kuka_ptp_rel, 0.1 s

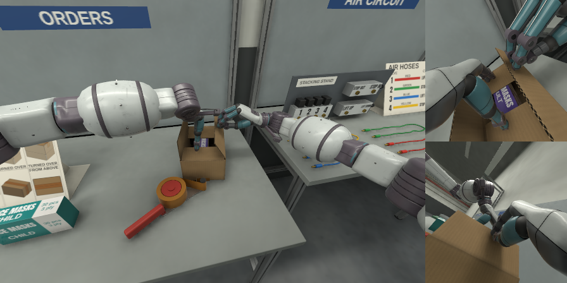R joints 99 38 -78 69 -1 61 76, 832 -39 190, 2 88 -47, 0 47 88, 0, tips 21 57 152, 32 66 154, 6 61 153. L joints 118 36 -92 101 51 -72 71, 827 61 134, 2 0 -100, -100 1 -2, 119, tips 20 12 152, 29 -129 154, 5 -129 153. Torso joints 383. Base. Head 0 38. Camera 237 -1 566, 79 0 -61, 0 -100 0

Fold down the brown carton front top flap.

R: PTP_REL {A1 0.88, A2 0.00, A3 -1.06, A4 0.82, A5 -1.33, A6 -1.79, A7 0.97}
L: GRIP(118.8)
